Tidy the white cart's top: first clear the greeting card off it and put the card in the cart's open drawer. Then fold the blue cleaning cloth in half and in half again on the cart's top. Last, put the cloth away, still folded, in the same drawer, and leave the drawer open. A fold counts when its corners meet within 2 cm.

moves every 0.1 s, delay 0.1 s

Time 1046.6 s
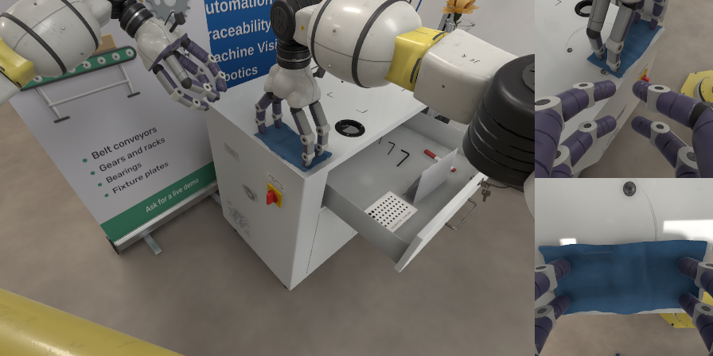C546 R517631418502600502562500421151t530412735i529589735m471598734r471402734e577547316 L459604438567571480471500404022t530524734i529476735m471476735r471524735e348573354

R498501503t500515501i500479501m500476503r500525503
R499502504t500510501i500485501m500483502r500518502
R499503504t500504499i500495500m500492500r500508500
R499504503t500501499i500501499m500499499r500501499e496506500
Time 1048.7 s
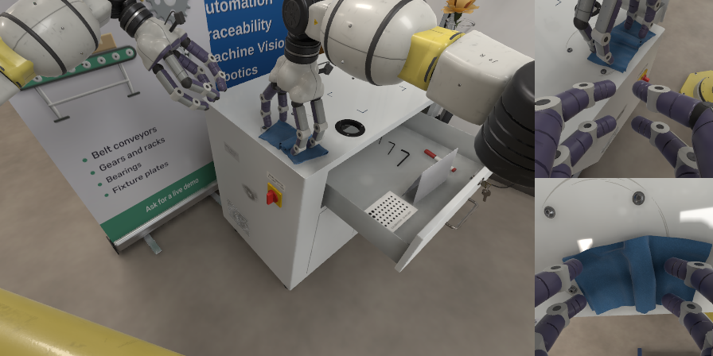C546 R517628424494599508553510416116t529429735i529571734m471572735r471428734e582548316 L459604438567571480471500404022t530524734i529476735m471476735r471524735e348573354

R500501500
hold
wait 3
R500501498500498500500
R501501495500496500500
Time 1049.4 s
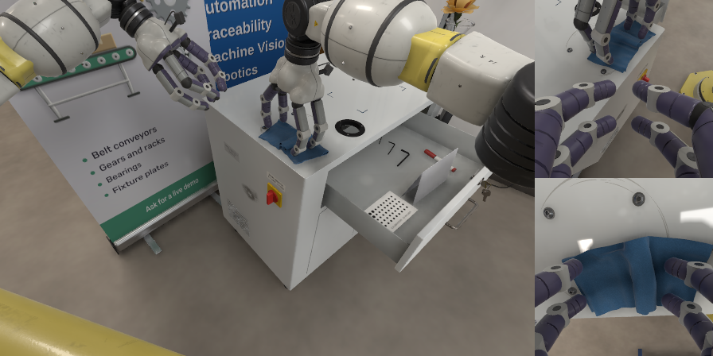C546 R517628425494599508553510416116t529429735i529571734m471572735r471428734e583548316 L459604438567571480471500404022t530524734i529476735m471476735r471524735e348573354

R502501492501494500500i500501501
R503501490501492500500
R504501489500491500500
R503501490500491500500i500501500
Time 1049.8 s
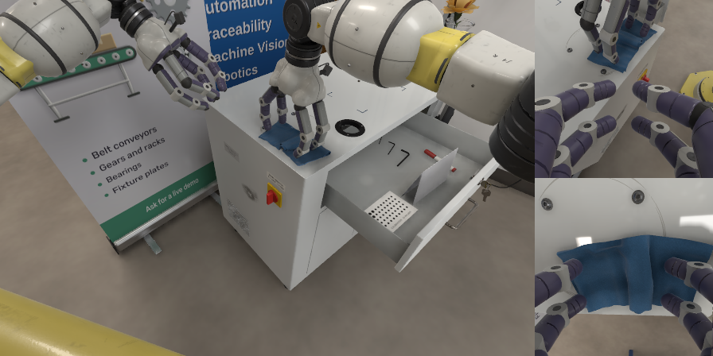C546 R517628421494599509560510421116t529429735i529571735m471571734r471428734e588547316 L459604438568571480471500404022t530524734i529476735m471476735r471524735e348573354

R503501491500492500500
R502501493500495500500
hold
R500501500499499501500
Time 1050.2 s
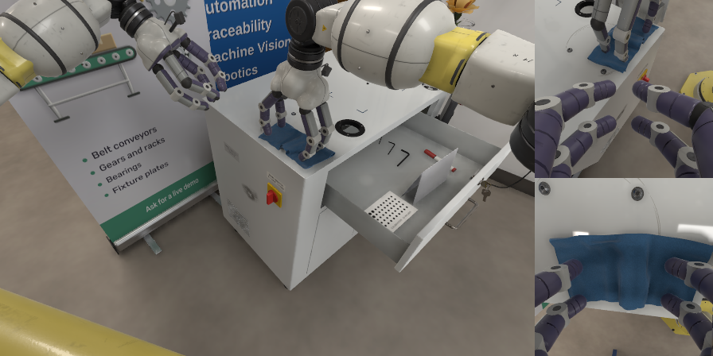C546 R519628418494599509569510428117t529429735i529572735m471570734r471428734e593546315 L459604438568571480471500404022t530524734i529476735m471476735r471524735e348573354

hold
R500501500m500502500
Ri500499500
R501501498501497500500
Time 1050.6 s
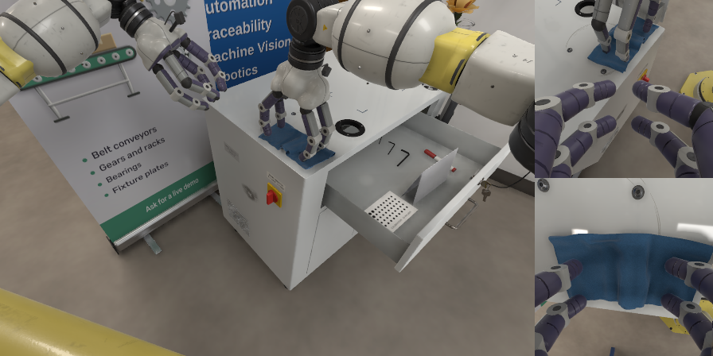C546 R519629417494600508570510429117t529429735i529572735m471571734r471428734e593547316 L459604438567571480471500404022t530524734i529476735m471476735r471524735e348573354

R502501496501493500500
R504501494501489500500
R505501493501487499500
R505501494501488499500
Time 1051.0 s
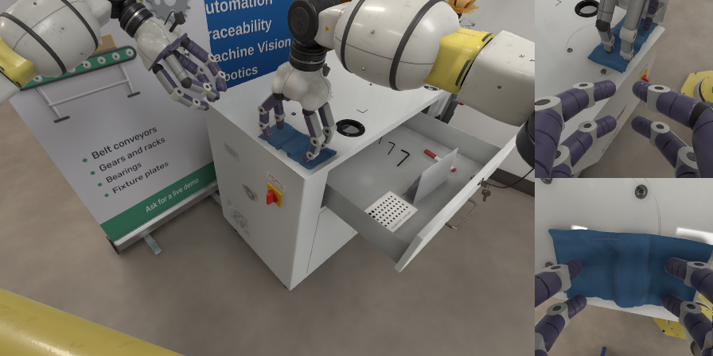C546 R519629416494599508576510436116t529429735i529571735m471571734r471428734e596546315 L459604438568571480471500404022t530524734i529476735m471476735r471524735e348573354

R503502495501491500500
Rm500502501
hold
Rm500503501
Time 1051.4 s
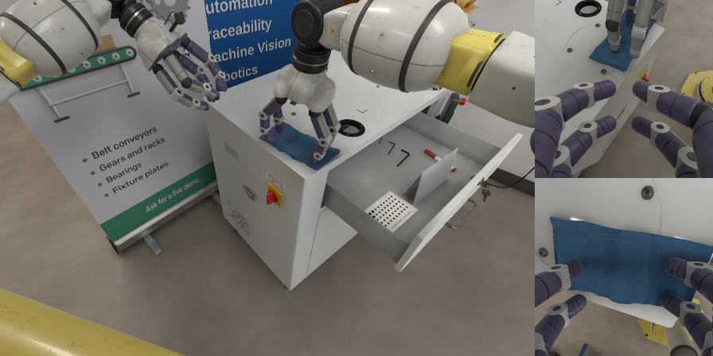C546 R521629414494599508584509447116t529429735i529571735m471570734r471428734e599546315 L459604438567571480471500404022t530524734i529476735m471476735r471524735e348573354

hold
R500501500
R500496500
R500489500m500503500
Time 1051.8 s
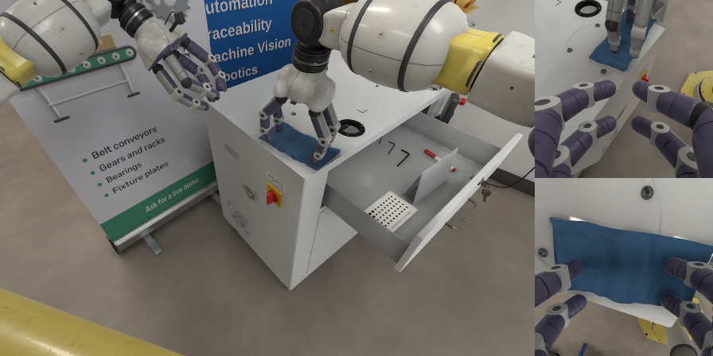C546 R521628414494600508584509447116t529429735i529571735m471571735r471428734e599546315 L459604438567571480471500404022t530524734i529476735m471476735r471524735e348573354

R499481501500502499500m500501500
R498477501499504498500m500499500
R498484501
hold
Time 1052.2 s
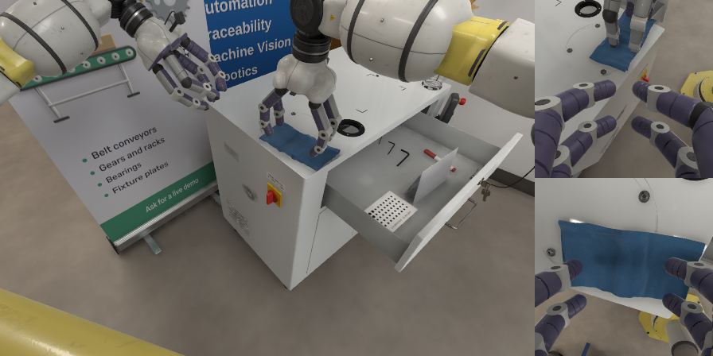C546 R520621414495600508583508444116t529429735i529571735m471573735r471428734e597542314 L459604438567571480471500404022t530524734i529476735m471476735r471524735e348572354

hold
hold
R497493503499506497500t500506500i500494500m500495500r500506500
R496486505497512494500t500512500i500488500m500489500r500512500
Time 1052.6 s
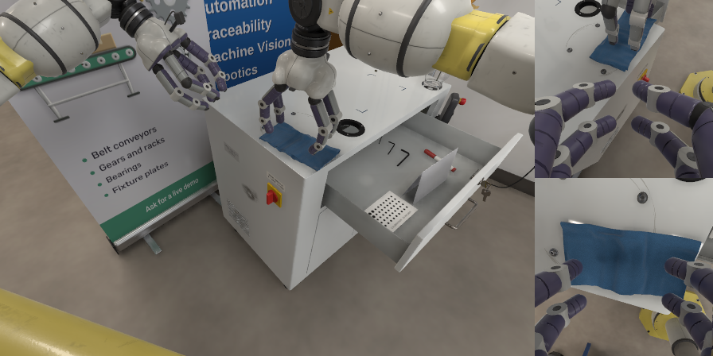C546 R521620414496600507582508444117t529429735i529571735m471572735r471428734e596542314 L459604438567571480471500404022t530524734i529476735m471476735r471524735e348573354

R495486504497511494500t500512500i500488500m500489500r500512500
R497491502498508495500t500512500i500488500m500488500r500512500
R500496501t500512500i500488500m500488500r500512500
Rt500512500i500488500m500488500r500512500
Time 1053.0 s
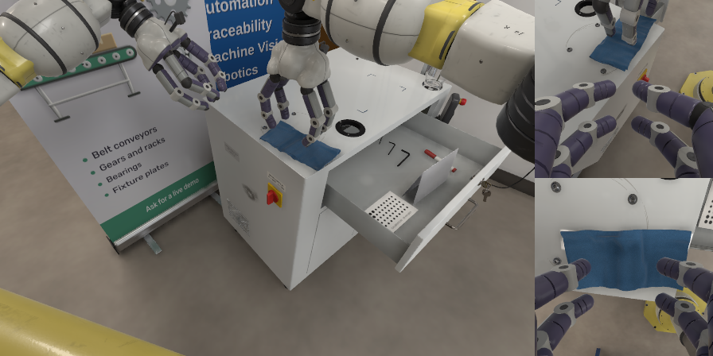C546 R520616415503600503573500432090t529443735i529558735m471560735r471441735e583539315 L459604438568571480471500404022t530524734i529476735m471476735r471524735e348573354

R499500500t500512500i500487500m500487500r500512500
R500500500t500513500i500487500m500487500r500512500
Rt500513500i500487500m500487500r500512500
R501500500500501500500t500512500i500487500m500487500r500512500
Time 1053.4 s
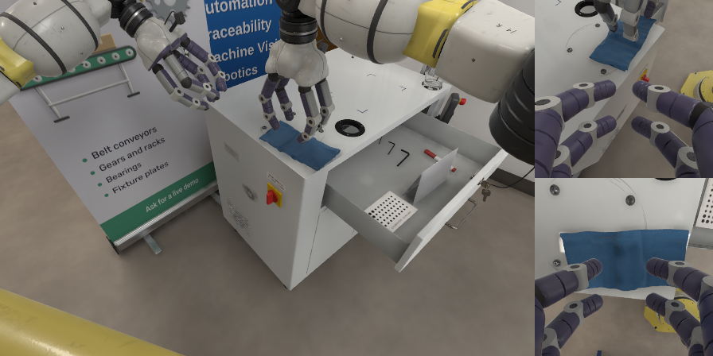C546 R519615415504600503573499431057t529459735i529542735m471544735r471456735e582539315 L459604438567571480471500404022t530524734i529476735m471476735r471524735e348572354

R500500500t500506500i500494500m500489500r500511500
Rt500503500i500495500r500505500
Rt500502499i500497499m500498499
R502505500500499501500t500501500i500497500m500498500r500502500
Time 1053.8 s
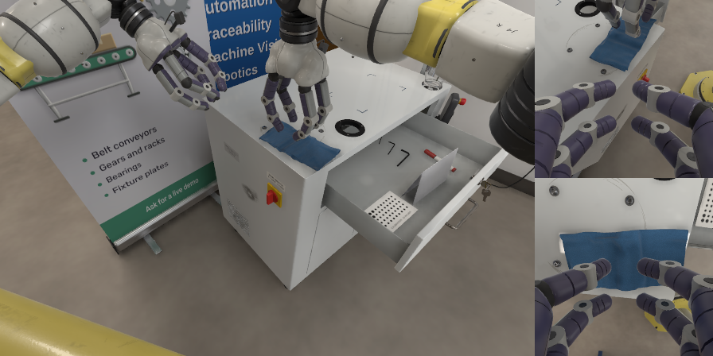C546 R520615415504600503572499431035t529470735i529531735m471530735r471469735e582539315 L459604438567571480471500404022t530524734i529476735m471476735r471524735e348573354

R504512501499498502500m500499500
R506522502498497502500m500499500
R505529502497497503500
R503529501498498502500
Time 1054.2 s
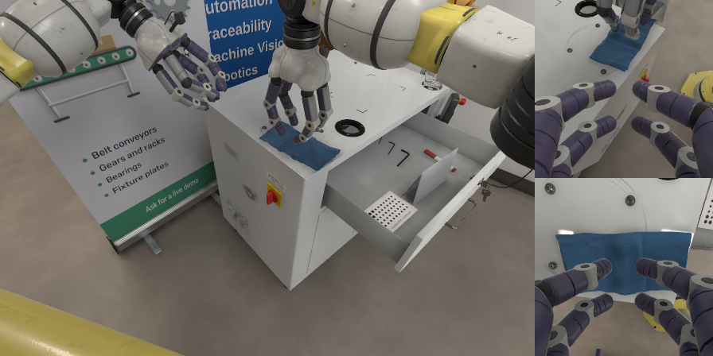C546 R521620416502600502574500433032t529471735i529529735m471529735r471471735e583542316 L459604438567571480471500404022t530524734i529476735m471476735r471524735e348573354

R502523500
R500514499
R500508500
hold
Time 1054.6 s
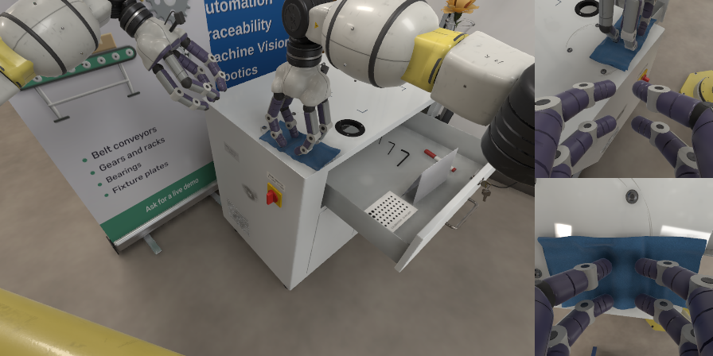C546 R522630416500600500575499434031t529471735i529529735m471529735r471471735e585548316 L459604438567571480471500404022t530524734i529476735m471476735r471524735e348573354

hold
Rt500503500i500497500m500497500r500502500
Rt500505500i500494500m500495500r500505500
R500503500t500505500m500495500
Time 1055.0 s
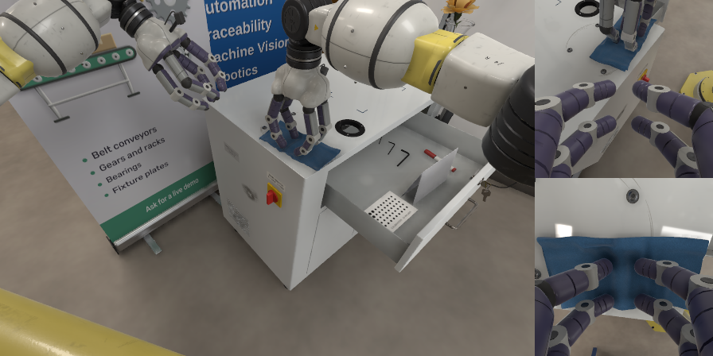C546 R522630416500600500575500434028t529473735i529527735m471527735r471472734e585548316 L459604438567571480471500404022t530524734i529476735m471476735r471524735e348573354

Rt500505500i500494500m500495500r500505500
Rt500505500i500495500m500495500r500504500
Rt500505500i500495500m500495500r500504500
Rt500505500i500495500m500495500r500504500
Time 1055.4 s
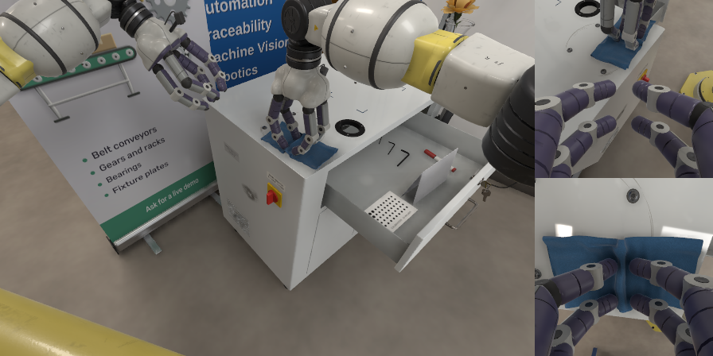C546 R522630416500600500575500434013t529480735i529519735m471521734r471478734e585548316 L459604438567571480471500404022t530524734i529476735m471476735r471524735e348573354

Rt500505500i500495500m500496500r500504500
Rt500505500i500495500m500496500r500504500
Rt500505500i500495500m500496500r500504500
Rt500505500i500495500m500496500r500504500
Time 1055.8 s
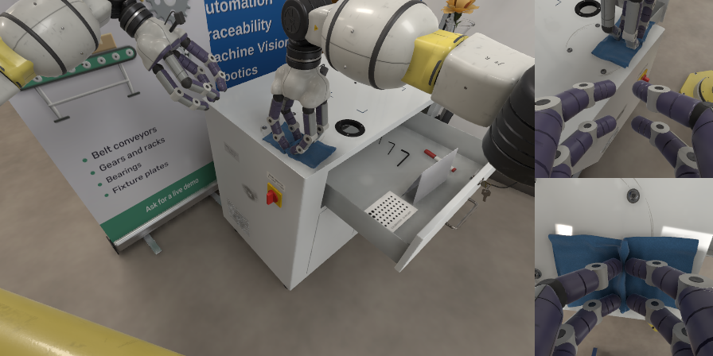C546 R522630416500600500575500434002t529486735i529514735m471516734r471483734e585548316 L459604438567571480471500404022t530524734i529476735m471476735r471524735e348573354

Rt500505500i500494500m500495500r500505500
Rt500500499i500499499m500494500
Rt500500499m500498500r500501500
Rt500509497i500489496m500490496r500510496
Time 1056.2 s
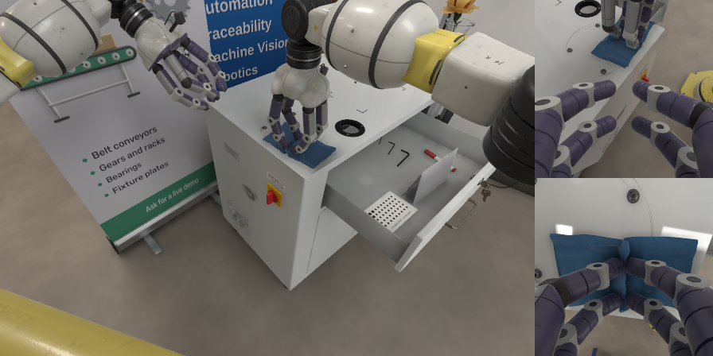C546 R522630416500600500575500434002t529486735i529514736m471514736r471483736e585548316 L459604438567571480471500404022t530524734i529476735m471476735r471524735e348573354

Rt500516494i500479491m500481491r500520491
R501503500500500500500t500522490i500470486m500472486r500529486
Ri500469485
R501503500
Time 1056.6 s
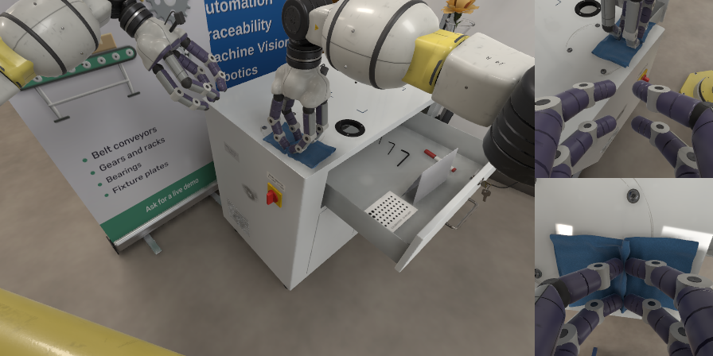C546 R522630416500600500575500434000t529488735i529513735m471511734r471486734e585548316 L459604438567571480471500404022t530524734i529476735m471476735r471524735e348573354

hold
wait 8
R501500500
R500496501500501501500
R499488501501502501500
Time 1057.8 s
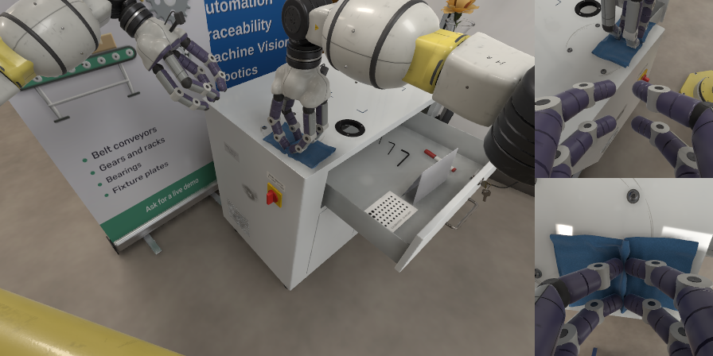C546 R522630416500600500575500434000t529488735i529513735m471511734r471486734e585548316 L459604438567571480471500404022t530524734i529476735m471476735r471524735e348573354

R499481502502502502500
R499475502502502502500
R499472503502503502500
R497470503502503503500
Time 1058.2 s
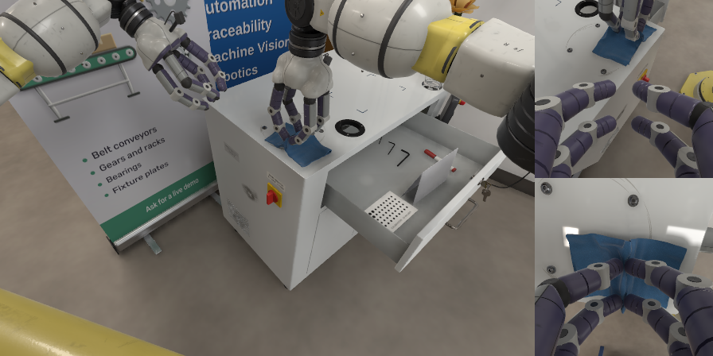C546 R521621417498600504573504431000t529488735i529513735m471511734r471486734e587544316 L459604438567571480471500404022t530524734i529476735m471476735r471524735e348573354

R496470503502503503500
R496473506503504503500
R493477509503504503500
R491482513503503504500
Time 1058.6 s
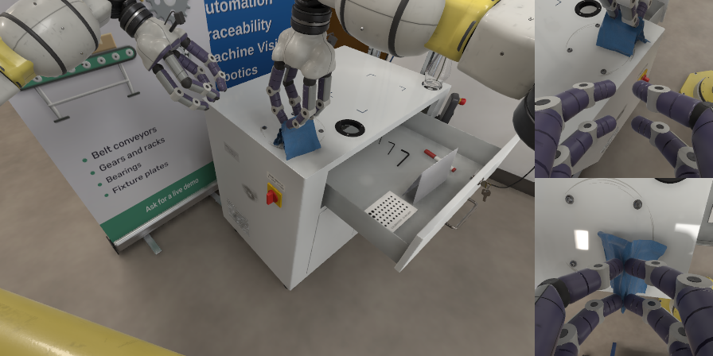C546 R519609419494600508569510428000t529488735i529513735m471511734r471486734e589538315 L459604438567571480471500404022t530524734i529476735m471476735r471524735e348573354

R487485517504503504500
R485489519505504505500
R483492521506504505500
R485494520506503504500
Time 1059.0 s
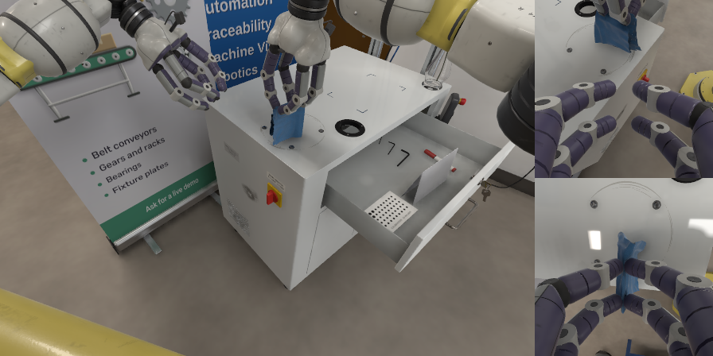C546 R514603427488598513564518425000t529488735i529513735m471511734r471485734e583536315 L459604438567571480471500404022t530524734i529476735m471476735r471524735e348573354

R487495517505503503500
R491496512504502502500
R495497508504502502500i500470486
R498499504503501501500
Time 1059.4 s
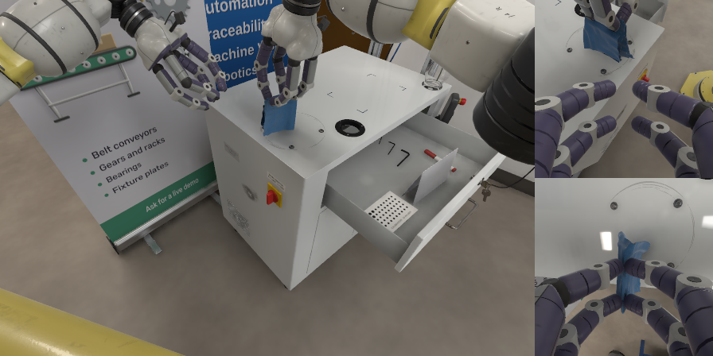C546 R509601433484597518560524424000t529488735i529513735m471511734r471485734e576537315 L459604438567571480471500404022t530524734i529476735m471476735r471524735e348573354

hold
hold
hold
hold
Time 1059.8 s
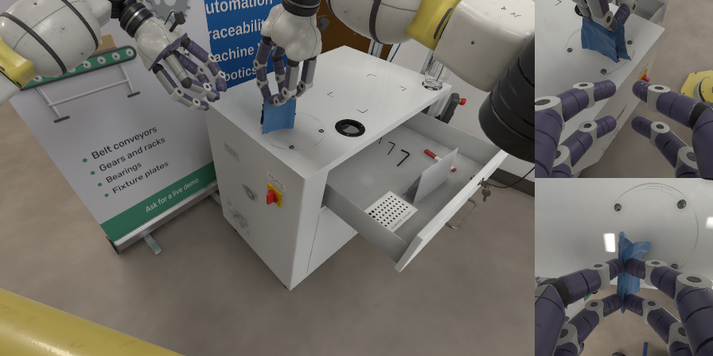C546 R508601434484597520560526424000t529488735i529513735m471511734r471485734e577537315 L459604438567571480471500404022t530524734i529476735m471476735r471524735e348573354

hold
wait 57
R500503500
R501506498
R505509495
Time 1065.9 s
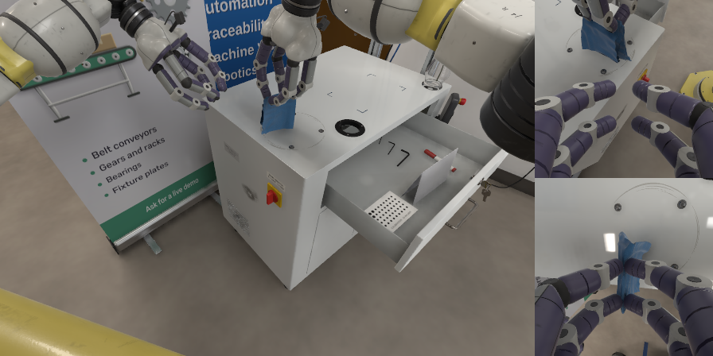C546 R508601434484597520560526424000t529488735i529513735m471511734r471485734e578537315 L459604438567571480471500404022t530524734i529476735m471476735r471524735e348573354

R508510491
R511510486499500500500
R514509483
R516509482498500500500
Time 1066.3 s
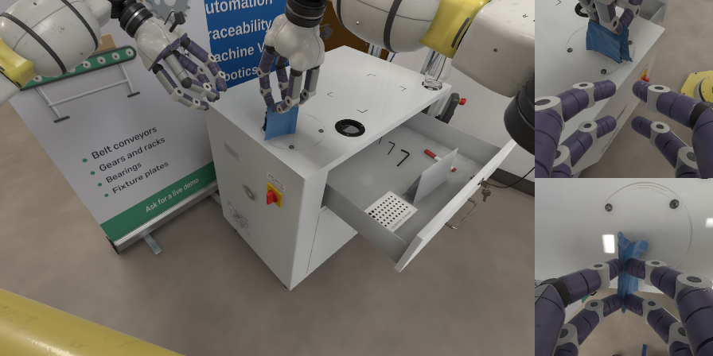C546 R511605430485597521560525424000t529488735i529513735m471511734r471485734e588538315 L459604438568571480471500404022t530524734i529476735m471476735r471524735e348573354

R516511481497500499500
R515513482496499499500
R514515482495499498500
R514516483494500498500
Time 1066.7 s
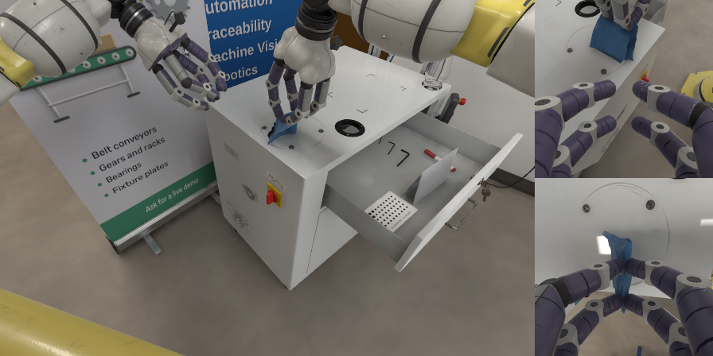C546 R518610422487597519560524424000t529488735i529513735m471511734r471485734e601538313 L459604438568571480471500404022t530524734i529476735m471476735r471524735e348573354

R513517483494500497500
R513517485495500497500
R512517486495500497500
R512518486494500496500
